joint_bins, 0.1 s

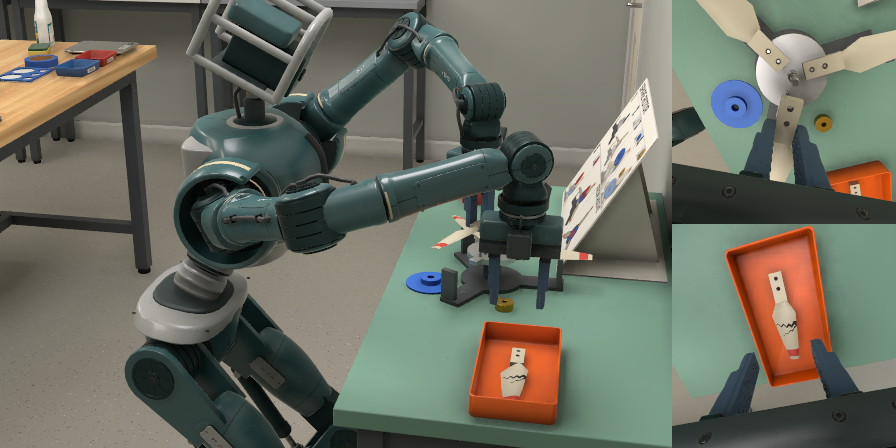R joints 117 47 -103 69 -75 104 -68, 529 -348 138, -1 1 -100, 100 1 -1, 54. L joints 134 -1 -119 77 -40 78 122, 438 -47 129, 1 -1 -100, 88 -48 1, 19. Torso joints 258. Base. Camera 613 -1713 791, -23 90 -37, 97 24 -1

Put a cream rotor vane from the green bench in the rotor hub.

128 128 128 128 128 128 128 126 126 127 126 131 126 123 130 0 128 128 128 128
